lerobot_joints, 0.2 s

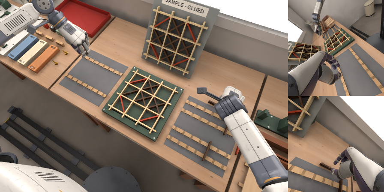R joints 100 49 -116 91 58 -47 65, 673 -288 57, 7 0 -100, 99 -10 7, 5, tips 15 33 125, 16 61 126, 6 43 74, -10 40 66, -22 39 59. L joints 91 62 -87 76 125 -84 -75, 550 349 138, 0 0 -100, -2 100 0, 17, tips 15 -31 124, 24 -62 125, 6 -62 125, -10 -40 66, -21 -39 59. Torso joints 651. Camera 262 -197 740, 36 27 -89, 52 -85 -5
{"right_j1.pos": 100.0, "right_j2.pos": 49.1, "right_j3.pos": -115.8, "right_j4.pos": 90.6, "right_j5.pos": 58.1, "right_j6.pos": -46.6, "right_j7.pos": 65.4, "right_grip.pos": 5, "right_thumb_x.pos": 15.1, "right_thumb_y.pos": 32.6, "right_thumb_z.pos": 124.6, "right_index_x.pos": 15.8, "right_index_y.pos": 60.8, "right_index_z.pos": 125.8, "right_middle_x.pos": 6.4, "right_middle_y.pos": 43.5, "right_middle_z.pos": 74.4, "right_ring_x.pos": -10.3, "right_ring_y.pos": 39.9, "right_ring_z.pos": 65.9, "right_little_x.pos": -21.6, "right_little_y.pos": 38.9, "right_little_z.pos": 59.2, "left_j1.pos": 90.6, "left_j2.pos": 61.6, "left_j3.pos": -86.9, "left_j4.pos": 76.1, "left_j5.pos": 125.3, "left_j6.pos": -83.7, "left_j7.pos": -75.4, "left_grip.pos": 17, "left_thumb_x.pos": 14.9, "left_thumb_y.pos": -30.8, "left_thumb_z.pos": 124.3, "left_index_x.pos": 23.8, "left_index_y.pos": -62.2, "left_index_z.pos": 125.2, "left_middle_x.pos": 6.5, "left_middle_y.pos": -62.4, "left_middle_z.pos": 124.7, "left_ring_x.pos": -10.0, "left_ring_y.pos": -39.9, "left_ring_z.pos": 66.4, "left_little_x.pos": -21.5, "left_little_y.pos": -39.2, "left_little_z.pos": 59.4, "t1.pos": 650.9}

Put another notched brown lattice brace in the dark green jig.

{"right_j1.pos": 98.5, "right_j2.pos": 48.5, "right_j3.pos": -116.4, "right_j4.pos": 88.7, "right_j5.pos": 57.0, "right_j6.pos": -44.8, "right_j7.pos": 66.0, "right_grip.pos": 5, "right_thumb_x.pos": 15.0, "right_thumb_y.pos": 32.5, "right_thumb_z.pos": 124.6, "right_index_x.pos": 15.8, "right_index_y.pos": 60.9, "right_index_z.pos": 125.8, "right_middle_x.pos": 6.4, "right_middle_y.pos": 43.5, "right_middle_z.pos": 74.6, "right_ring_x.pos": -10.4, "right_ring_y.pos": 40.0, "right_ring_z.pos": 66.1, "right_little_x.pos": -21.4, "right_little_y.pos": 38.9, "right_little_z.pos": 59.1, "left_j1.pos": 90.6, "left_j2.pos": 61.6, "left_j3.pos": -86.9, "left_j4.pos": 76.1, "left_j5.pos": 125.4, "left_j6.pos": -83.8, "left_j7.pos": -75.4, "left_grip.pos": 17, "left_thumb_x.pos": 14.8, "left_thumb_y.pos": -30.9, "left_thumb_z.pos": 124.3, "left_index_x.pos": 23.9, "left_index_y.pos": -62.6, "left_index_z.pos": 125.4, "left_middle_x.pos": 6.5, "left_middle_y.pos": -62.3, "left_middle_z.pos": 124.8, "left_ring_x.pos": -10.0, "left_ring_y.pos": -39.9, "left_ring_z.pos": 66.4, "left_little_x.pos": -21.1, "left_little_y.pos": -39.1, "left_little_z.pos": 59.0, "t1.pos": 651.1}
